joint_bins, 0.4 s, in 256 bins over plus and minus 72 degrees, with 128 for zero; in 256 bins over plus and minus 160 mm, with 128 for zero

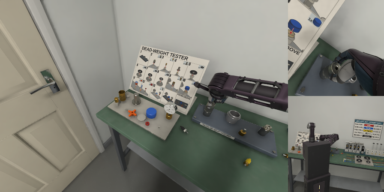R joints 111 64 -122 98 59 -75 94, 524 -397 92, 0 0 -100, 60 -80 0, 30, tips 11 19 104, 20 60 105, 5 61 105, -8 36 47, -18 35 43. Torso joints 654. Base. Head -7 40. Camera 135 -15 506, 77 -9 -64, -12 -99 0

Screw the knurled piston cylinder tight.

128 139 130 131 129 151 89 156 128 119 128 128 137 128 129 138 128 128 127 132 129 126 130 128 128 128 128 128 128
